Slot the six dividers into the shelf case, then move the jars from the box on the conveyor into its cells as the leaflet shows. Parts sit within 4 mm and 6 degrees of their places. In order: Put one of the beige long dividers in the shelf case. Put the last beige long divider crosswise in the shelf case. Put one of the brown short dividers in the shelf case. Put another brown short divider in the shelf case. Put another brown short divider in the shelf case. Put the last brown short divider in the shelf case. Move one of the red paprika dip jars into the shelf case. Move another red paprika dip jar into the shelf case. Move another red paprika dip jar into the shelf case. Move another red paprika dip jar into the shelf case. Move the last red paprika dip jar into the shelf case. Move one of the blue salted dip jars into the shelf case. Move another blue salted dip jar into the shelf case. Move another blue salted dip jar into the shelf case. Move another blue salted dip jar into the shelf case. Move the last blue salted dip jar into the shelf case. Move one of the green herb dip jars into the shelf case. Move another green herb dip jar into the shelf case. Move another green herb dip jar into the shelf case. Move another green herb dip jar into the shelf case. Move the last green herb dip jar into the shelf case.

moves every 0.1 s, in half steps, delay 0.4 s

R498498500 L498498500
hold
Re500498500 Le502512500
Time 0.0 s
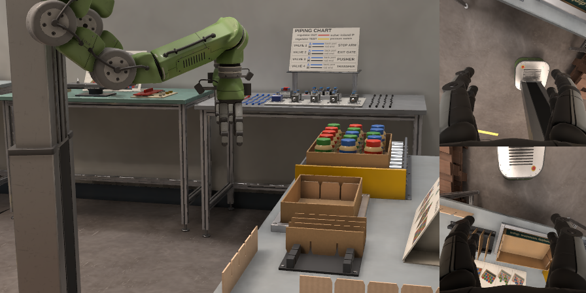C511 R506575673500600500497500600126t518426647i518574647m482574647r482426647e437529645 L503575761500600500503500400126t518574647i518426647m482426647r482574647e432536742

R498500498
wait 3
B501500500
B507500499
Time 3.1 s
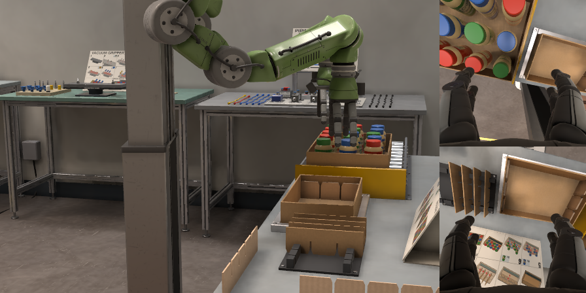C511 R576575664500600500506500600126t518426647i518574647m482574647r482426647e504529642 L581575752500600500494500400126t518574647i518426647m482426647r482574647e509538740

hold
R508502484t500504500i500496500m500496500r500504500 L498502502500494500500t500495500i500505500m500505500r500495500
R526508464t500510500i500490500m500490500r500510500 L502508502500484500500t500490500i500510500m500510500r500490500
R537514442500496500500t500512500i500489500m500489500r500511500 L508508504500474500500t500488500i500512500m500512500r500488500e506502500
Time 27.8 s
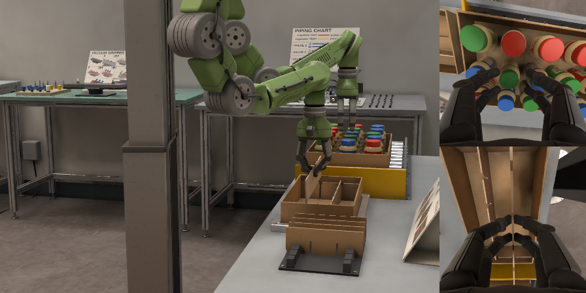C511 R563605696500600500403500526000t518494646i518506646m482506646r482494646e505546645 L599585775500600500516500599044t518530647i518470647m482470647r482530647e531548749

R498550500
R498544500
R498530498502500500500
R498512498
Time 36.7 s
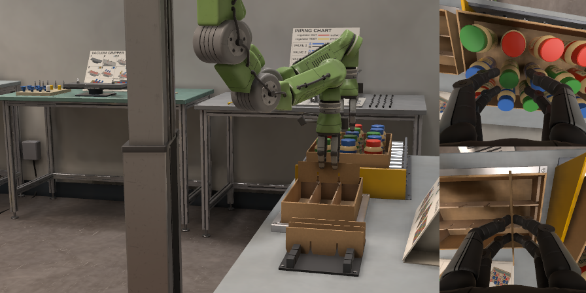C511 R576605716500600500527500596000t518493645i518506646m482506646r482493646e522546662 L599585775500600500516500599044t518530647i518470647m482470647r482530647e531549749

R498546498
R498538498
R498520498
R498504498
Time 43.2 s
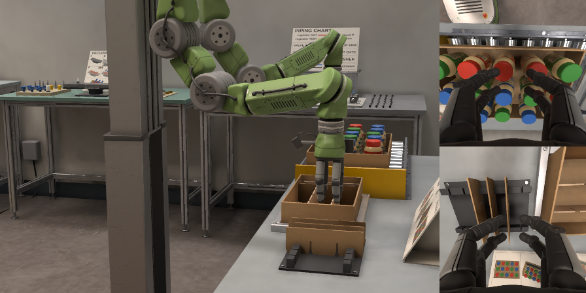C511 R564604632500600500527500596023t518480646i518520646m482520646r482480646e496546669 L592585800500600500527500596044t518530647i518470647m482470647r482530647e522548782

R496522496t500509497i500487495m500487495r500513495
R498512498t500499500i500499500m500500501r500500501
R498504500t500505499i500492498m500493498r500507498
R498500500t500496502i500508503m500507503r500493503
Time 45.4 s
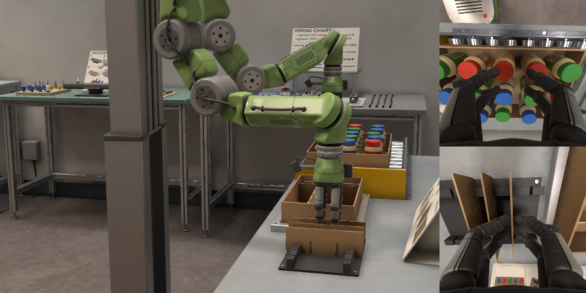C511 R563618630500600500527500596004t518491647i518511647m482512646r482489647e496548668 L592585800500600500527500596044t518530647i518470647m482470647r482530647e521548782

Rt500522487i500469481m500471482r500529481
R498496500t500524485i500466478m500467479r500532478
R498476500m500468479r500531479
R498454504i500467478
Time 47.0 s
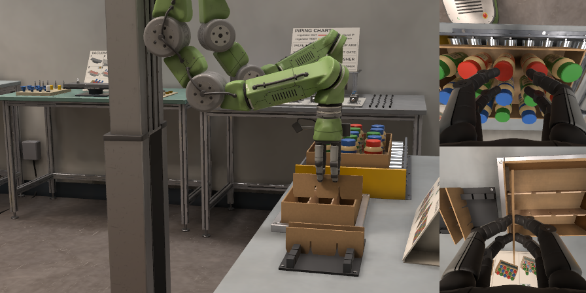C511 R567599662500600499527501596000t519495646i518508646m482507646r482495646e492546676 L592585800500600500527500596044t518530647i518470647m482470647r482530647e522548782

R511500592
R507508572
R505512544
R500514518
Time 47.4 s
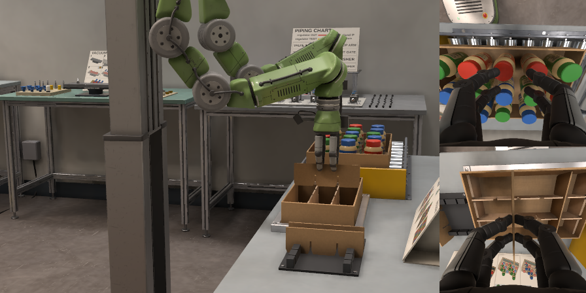C511 R570597686500600499527501596000t519495646i518508646m482507646r482495646e494546679 L592585800500600500527500596044t518530647i518470647m482470647r482530647e521548782

hold
R498502498
hold
hold
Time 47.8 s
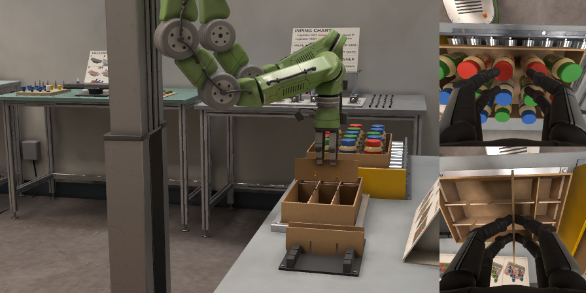C511 R573599702500600499527501596000t519495646i518508646m482507646r482495646e499547683 L592585800500600500527500596044t518530647i518470647m482470647r482530647e521548782

R496506496502498496500
R494516494504498494500
R496522494504498496500
R498526496
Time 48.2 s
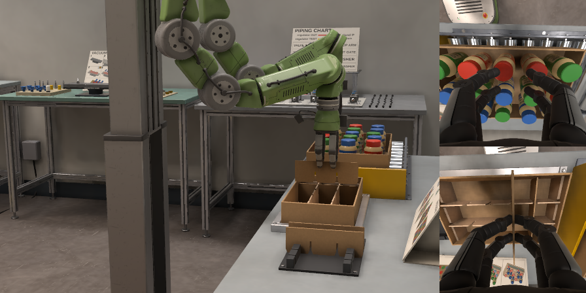C511 R573600702500600500527500596000t519495646i518508646m482507646r482495646e499547683 L592585800500600500527500596044t518530647i518470647m482470647r482530647e521548782

R498528498
R498532500
R498542500
R498550498
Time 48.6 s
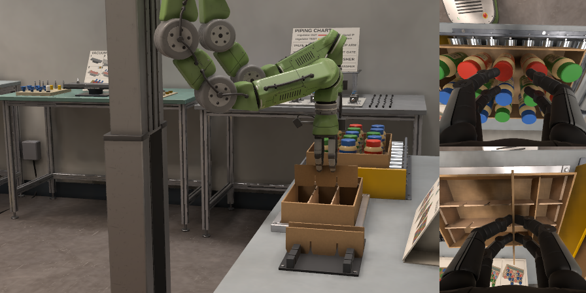C511 R572603702502600502526497597000t519495646i518508646m482507646r482495646e496548682 L592585800500600500527500596044t518530647i518470647m482470647r482530647e521548782

R498548498
R496540498
R498520500
R498504500
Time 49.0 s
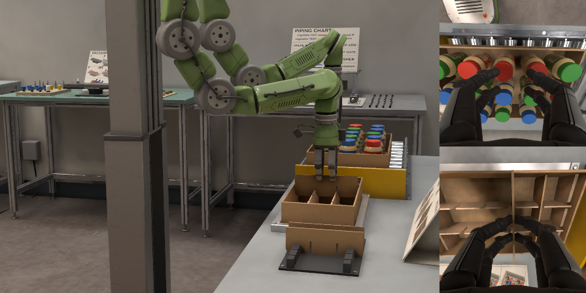C511 R572611702502600502526497597000t519495646i518508646m482507646r482495646e496550682 L592585800500600500527500596044t518530647i518470647m482470647r482530647e521548782

hold
R498500498
Rt500517490i500473484m500475486r500524486
Rt500506497i500490496m500491496r500509496
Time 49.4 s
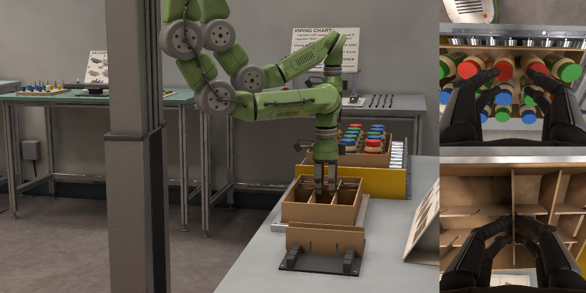C511 R572619702502600502526497597000t519495646i518508646m482507646r482495646e496551682 L592585800500600500527500596044t518530647i518470647m482470647r482530647e521548782

R498502498t500499500i500501500m500501500r500499500
Rt500499500m500501500
Rt500499500i500502500m500501500r500499500
Rt500498500i500502500m500502500r500498500
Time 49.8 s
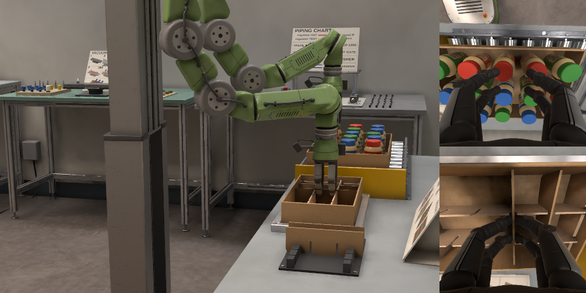C511 R572619701502600502526497597000t519495646i518508646m482508646r482495646e496551682 L592585800500600500527500596044t518530647i518470647m482470647r482530647e521548782

R498496500t500494500i500505500m500505500r500494500
R498478500t500491500i500507500m500509500r500492500
R498458496t500493500i500505500m500506500
R494444482m500502500
R493440460r500498500
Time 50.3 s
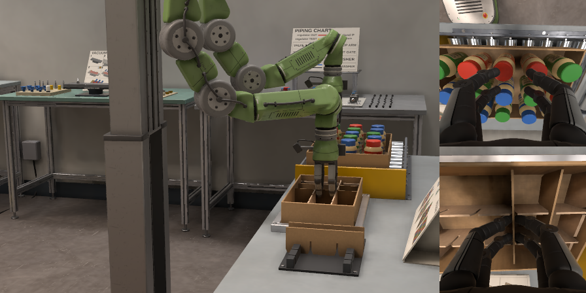C511 R572620701502600502526497597002t519492647i518511647m482510646r482492646e496551682 L592585800500600500527500596044t518530647i518470647m482470647r482530647e521548782

R489460432
R485486406498502502500
R481500394
R481502394
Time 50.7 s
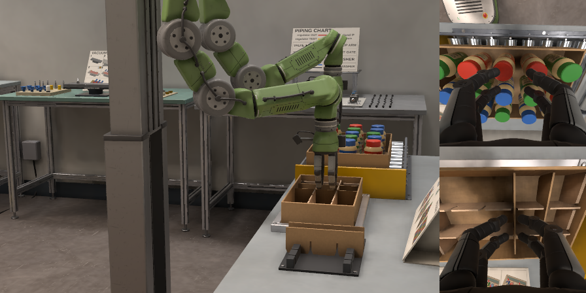C511 R572612700503600502525497597016t518484647i518516647m482517646r482485646e495550681 L592585800500600500527500596044t518530647i518470647m482470647r482530647e521548782

R483504394498500502500
R483504394
R483502396
R481504394
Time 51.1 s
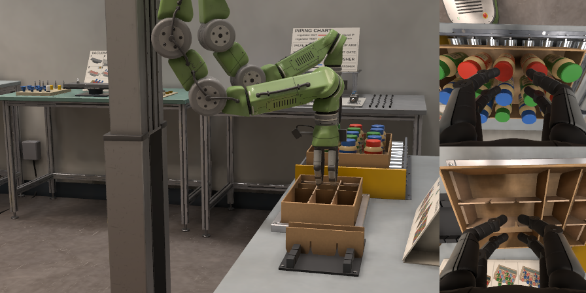C511 R569607682502600502526497596017t518484647i518517647m482516646r482484646e491550678 L592585800500600500527500596044t518530647i518470647m482470647r482530647e521548782

R481504394496500502500
R483502394
R483502394
R483504396498502500500
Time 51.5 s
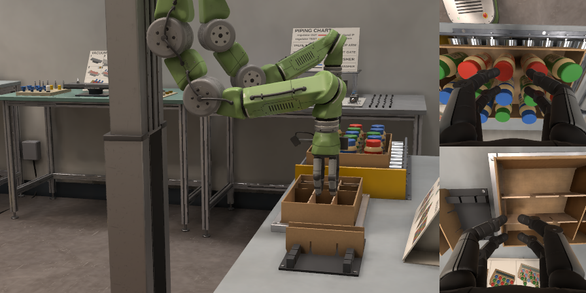C511 R566608659502600502526497596017t518484647i518517647m482516646r482484646e490549675 L592585800500600500527500596044t518530647i518470647m482470647r482530647e521548782

R485508412
R489512434496500502500
R493514460496500502500
R496512484
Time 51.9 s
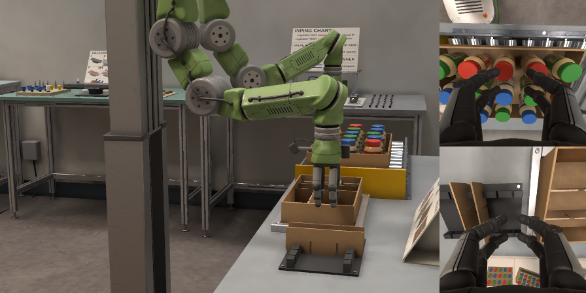C511 R562609636501600501526498596017t518484647i518517647m482516646r482484646e493548670 L592585800500600500527500596044t518530647i518470647m482470647r482530647e521548782

R498506496
hold
hold
hold
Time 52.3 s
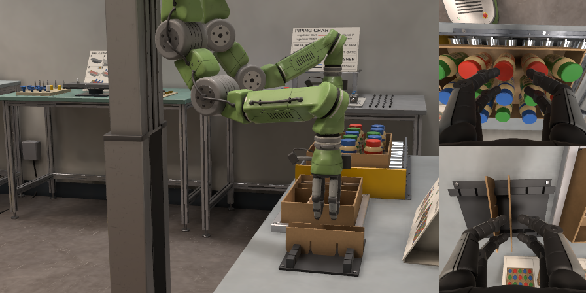C511 R560611621500600501527499596017t518484647i518517647m482516646r482484646e497548665 L592585799500600500527500596044t518530647i518470647m482470647r482530647e521548782

R498514500t500505500i500495500m500496500r500504500
R498528502
R498532502t500505500i500495500m500496500r500504500
R500526500t500505500i500495500m500496500r500504500
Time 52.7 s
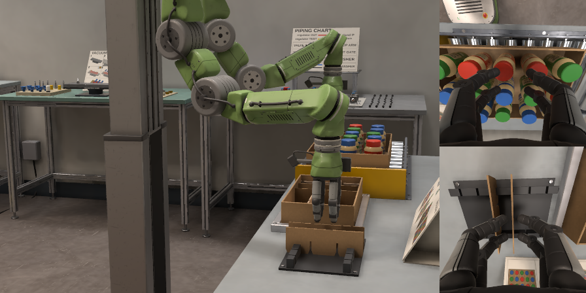C511 R560612620500600500527500596017t518484647i518517647m482516646r482484646e497548665 L592585800500600500527500596044t518530647i518470647m482470647r482530647e521548782

R500514500t500505500i500495500m500496500r500504500
R498504500t500505500i500495500m500496500r500504500
Rt500504500i500494500m500496500r500505500
Rt500500499i500500499m500496500r500505500
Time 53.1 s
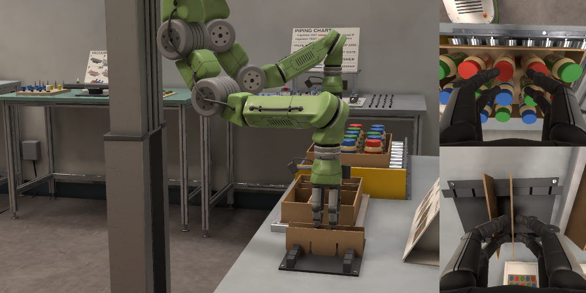C511 R560617621500600500527500596008t519488647i518512647m482513646r482487646e497549665 L592585800500600500527500596044t518530647i518470647m482470647r482530647e521548782

Rt500502499i500497499m500499500r500501500
Rt500512494i500484492m500486493r500513493
R498496500t500520490i500471484m500474485r500525485
R498480500t500525485i500465477m500467478r500532478
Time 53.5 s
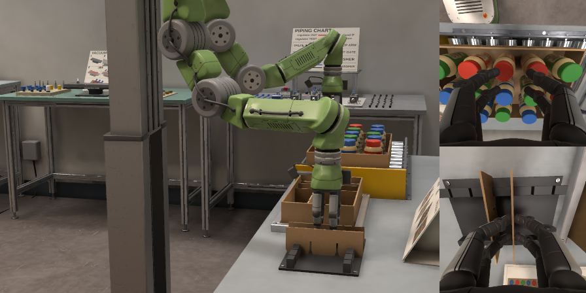C511 R560619620500600500527500596000t519493647i518509648m482509647r482492647e497549665 L592585800500600500527500596044t518530647i518470647m482470647r482530647e521548782

R498458504m500468479
R500438516r500530480
R504428536t500523486
R507444566
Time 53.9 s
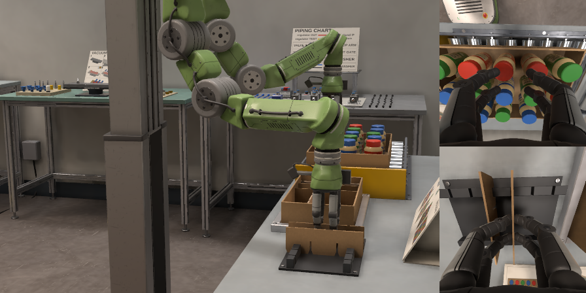C511 R560619621500600500527500596000t519494646i518508647m482508646r482493646e497549665 L592585800500600500527500596044t518530647i518470647m482470647r482530647e521548782

R509466590
R511480600
R511484602
R513484602e486494520
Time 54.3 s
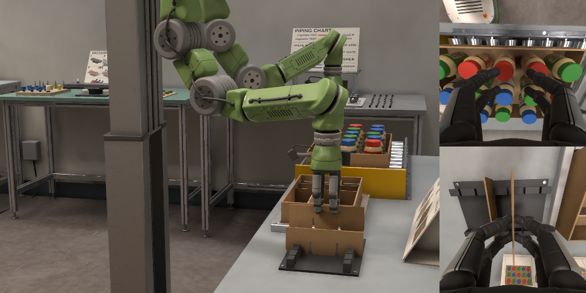C511 R560609623500600500527500596000t519495646i518507647m482507646r482494645e496548667 L592585799500600500527500596044t518530647i518470647m482470647r482530647e521548782

R513486602
R511488602
R511490604
R511490604
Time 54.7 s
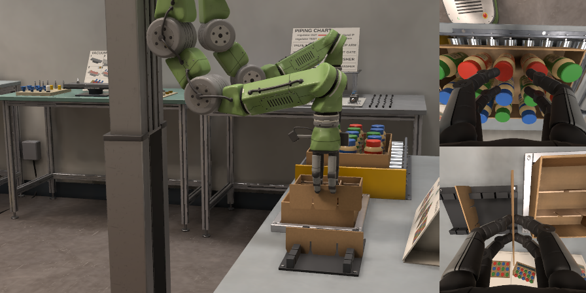C511 R563601645500600499527501596000t519495646i518507647m482507646r482494645e491548673 L592585800500600500527500596044t518530647i518470647m482470647r482530647e521548782

R511490600
R509498584
R505508564
R502512536
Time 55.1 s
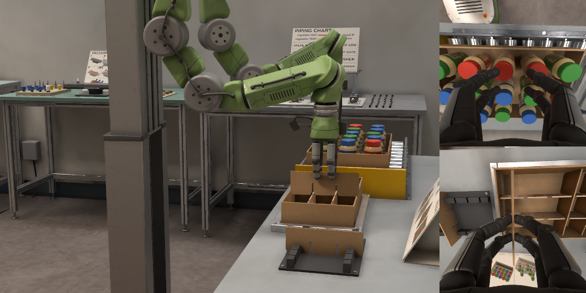C511 R566599667500600499527501596000t519495646i518507647m482507646r482494645e490547676 L592585800500600500527500596044t518530647i518470647m482470647r482530647e521548782

R500512514
hold
R498502500
hold
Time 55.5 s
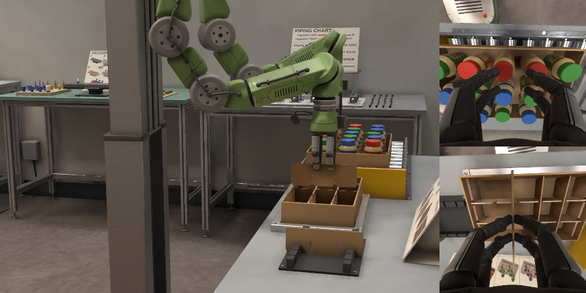C511 R568598686500600499527501596000t519495646i518507647m482507646r482494645e492547679 L592585800500600500527500596044t518530647i518470647m482470647r482530647e521548782

hold
R498512498500498498500
R498526496
R498532496500498500500
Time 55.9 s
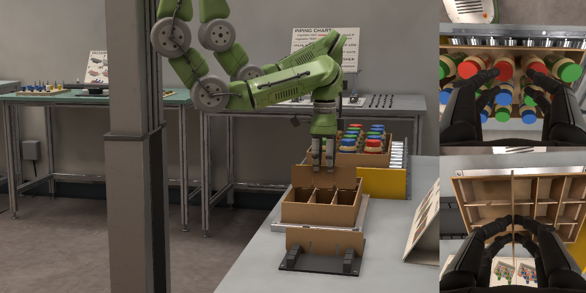C511 R568600688500600500527500596000t519495646i518507647m482507646r482494645e492548679 L592585800500600500527500596044t518530647i518470647m482470647r482530647e521548782

R498534498
R498544500
R498554500
R498554500
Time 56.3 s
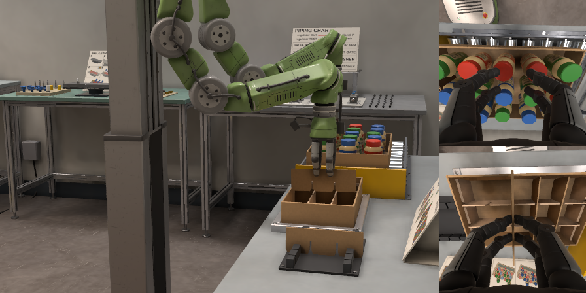C511 R568603687500600500526500597000t519495646i518507647m482507646r482494645e492549679 L592585800500600500527500596044t518530647i518470647m482470647r482530647e521548782

R498546500
R498526500502500498500
R498508500
hold
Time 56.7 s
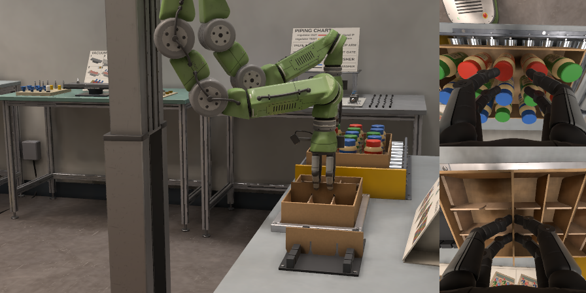C511 R569613687500600500525500597000t519495646i518507647m482507646r482494645e492550679 L592585800500600500527500596044t518530647i518470647m482470647r482530647e521548782

hold
R498500498t500512494i500481490m500483491r500516492
R498502498t500499500i500499500m500499500r500501500
Ri500501500m500501500r500499500
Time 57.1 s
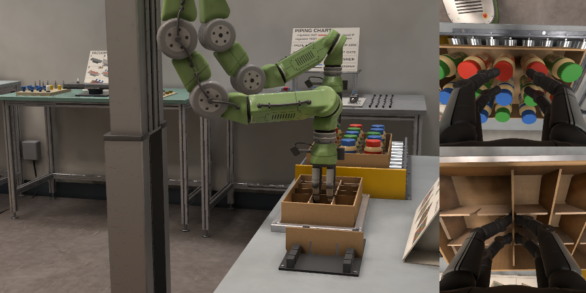C511 R569620687500600500526500597000t519495646i518507647m482507646r482494645e492551679 L592585800500600500527500596044t518530647i518470647m482470647r482530647e521548782

Rt500499500i500501500m500501500r500499500
Rt500499499i500502499m500501499r500499499
R498496500t500498499i500502499m500502499r500498499
R498476500t500490500i500509500m500509500r500491500
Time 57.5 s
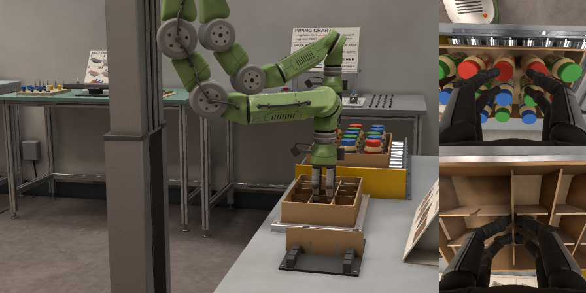C511 R569620687500600500526499597000t519493646i518508647m482508646r482493646e492551679 L592585800500600500527500596044t518530647i518470647m482470647r482530647e521548782

R498454496t500488501i500510500m500512501r500488501
R494440476t500491501m500508501r500491501
R491440452
R487462422m500501500
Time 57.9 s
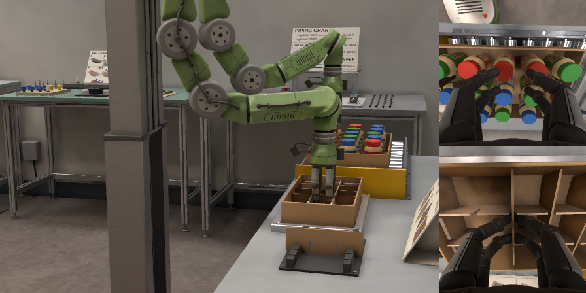C511 R569620687500600500526499597003t519491646i518510646m482510646r482491645e492551679 L592585800500600500527500596044t518530647i518470647m482470647r482530647e521548782

R483488398
R481502388498500502500
R481504388
R479504388
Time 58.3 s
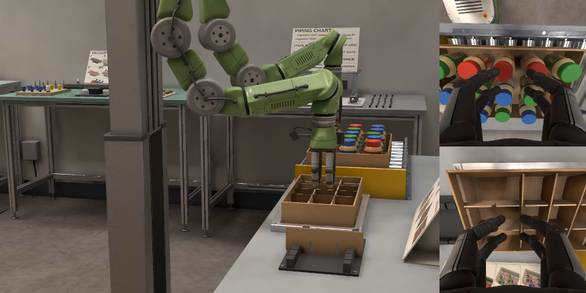C511 R568607680501600501525499597023t519480647i518520646m482519646r482481646e490550678 L592585800500600500527500596044t518530647i518470647m482470647r482530647e521548782

R481502388498502500500
R482502386
R482502386
R481504388
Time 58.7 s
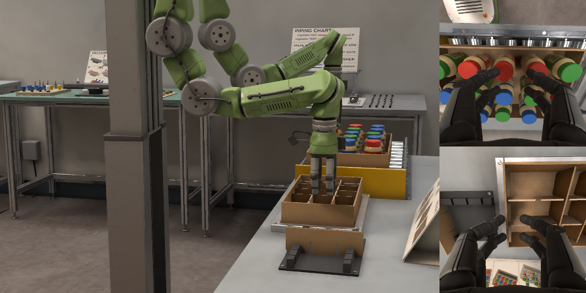C511 R564607659500600501525499597024t519480647i518520646m482520646r482480646e489549676 L592585800500600500527500596044t518530647i518470647m482470647r482530647e521548782

R481504390
R483508402
R485512424
R491514454
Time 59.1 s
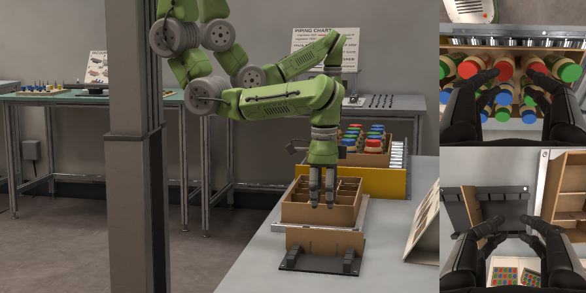C511 R560608632501600501526499596024t519480647i518520646m482520646r482480646e492549671 L592585800500600500527500596044t518530647i518470647m482470647r482530647e521548782

R496512480
R498506496
hold
hold
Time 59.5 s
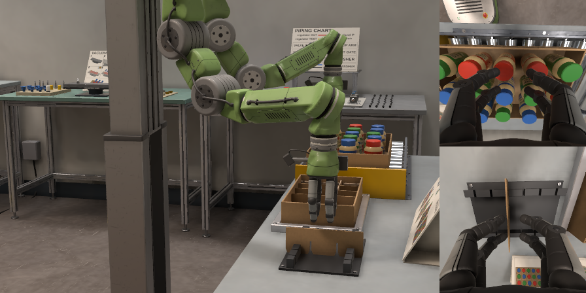C511 R557610613500600501526499596024t519480647i518520646m482520646r482480646e497547663 L592585799500600500527500596044t518530647i518470647m482470647r482530647e521548782

R502516496t500505500i500495500m500495500r500504500
R506532492498502500500
R504538494t500505500m500495500r500504500
R500534498t500505500i500495500m500495500r500505500
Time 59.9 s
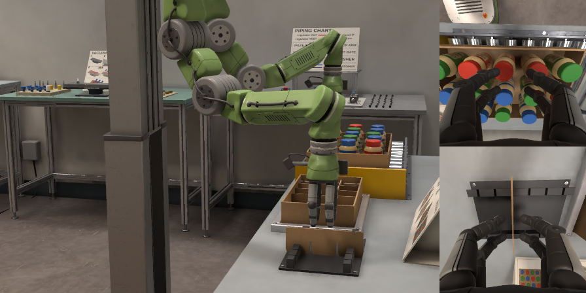C511 R557612612500600500526500596024t519480647i518520646m482520646r482480646e498547662 L592585800500600500527500596044t518530647i518470647m482470647r482530647e521548782

R498520500500500500500t500505500i500495500m500495500
Rt500505500i500495500m500495500r500505500
Rt500505500i500495500m500495500r500505500
Rt500505500i500495500m500495500r500505500
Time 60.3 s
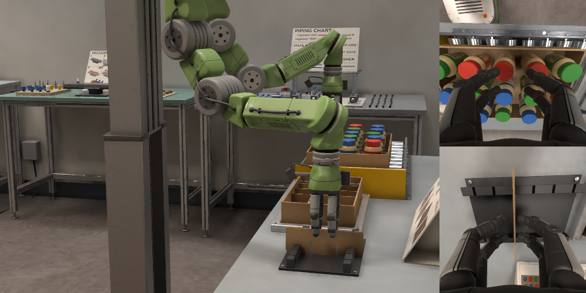C511 R558618610500600499527501596014t519485647i518515646m482515647r482484646e499548661 L592585799500600500527500596044t518530647i518470647m482470647r482530647e521548782

Rt500505500i500495500m500495500r500505500
Rt500501500i500499500m500499500r500505500
Rt500506497i500493496m500492496r500506497
Rt500515492i500479489m500479489r500518490
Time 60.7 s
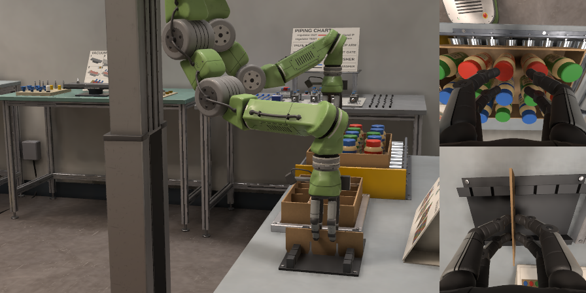C511 R558620610500600500527500596003t519491647i518510647m482510647r482489647e499548660 L592585799500600500527500596044t518530647i518470647m482470647r482530647e521548782

Rt500523486i500468480m500468480r500529481
R498494500t500524485i500466478m500466477r500531479
R498474500i500467479m500467478
R498452504
R500436524r500530480
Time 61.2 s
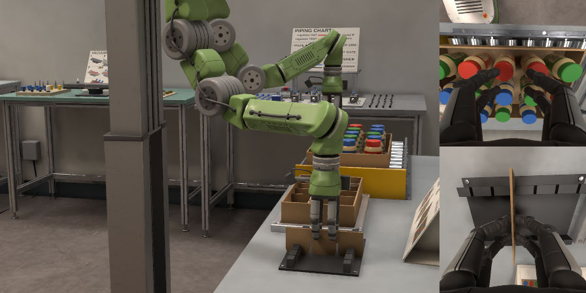C511 R558620610500600500527500596000t519494647i518508646m482508646r482494646e499548660 L592585799500600500527500596044t518530647i518470647m482470647r482530647e521548782

R503430548
R507448578
R509472602
R509484612
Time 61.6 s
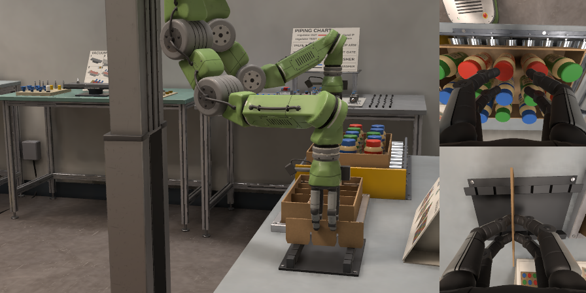C511 R558613611500600499527501596000t519495646i518507646m482507646r482494645e499547661 L592585799500600500527500596044t518530647i518470647m482470647r482530647e521548782

R508486614
R509486612
R509486612
R509484612
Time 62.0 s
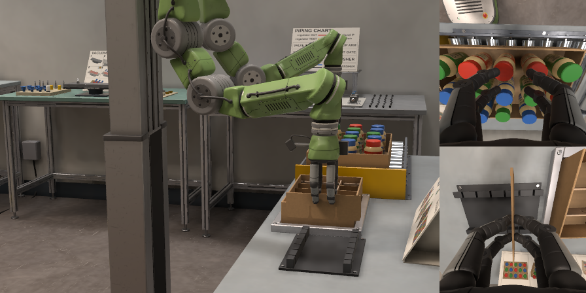C511 R560603629500600499527501596000t519495646i518507646m482507646r482494645e494547668 L592585800500600500527500596044t518530647i518470647m482470647r482530647e521548782

R509486610
R507494596
R505504576
R503510548
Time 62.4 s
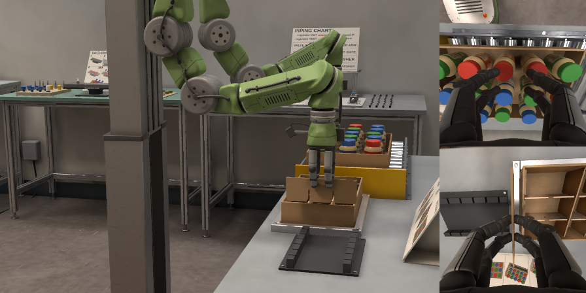C511 R562600653500600498527502596000t519495646i518507646m482507646r482494645e489548675 L592585800500600500527500596044t518530647i518470647m482470647r482530647e521548782

R500512520
R498510504
hold
R498500500502500498500
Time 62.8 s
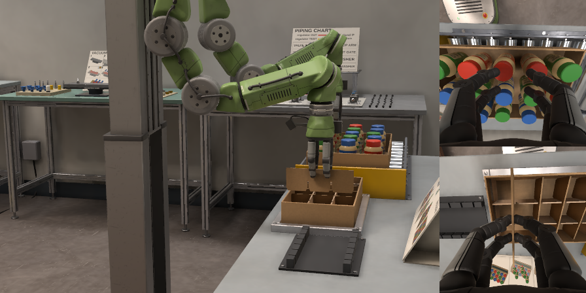C511 R564599672500600498527502596000t519495646i518507646m482507646r482494645e488549677 L592585800500600500527500596044t518530647i518470647m482470647r482530647e521548782

hold
R498498500
R498500500
R500510498500498500500
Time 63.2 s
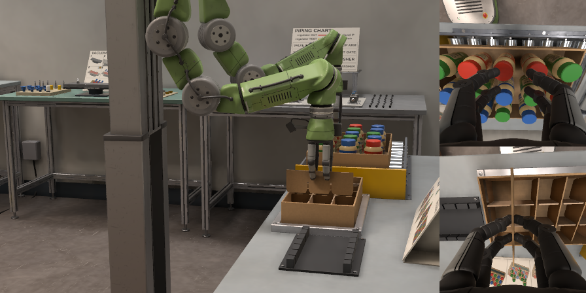C511 R564601674500600499527501596000t519495646i518507646m482507646r482494645e488549677 L592585800500600500527500596044t518530647i518470647m482470647r482530647e521548782

R502520496
R502524496
R500526498
R498528498
R498532500
